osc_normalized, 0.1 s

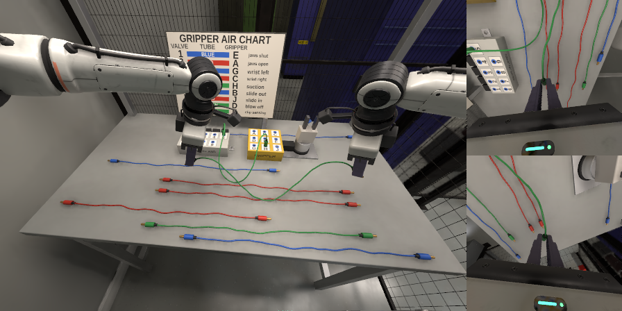R 429 -362 991, 2 -38 -93, 80 -55 24, 13. L 493 118 979, 8 28 -96, -100 1 -8, 13. Camera 150 -2 1358, 68 -2 -73, -3 -100 0

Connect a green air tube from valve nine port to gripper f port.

[0.094, 0.076, 0.035, 0.067, -0.066, -0.051, 1.00, 0.069, -0.024, 0.024, -0.087, -0.017, 0.020, 0.99]
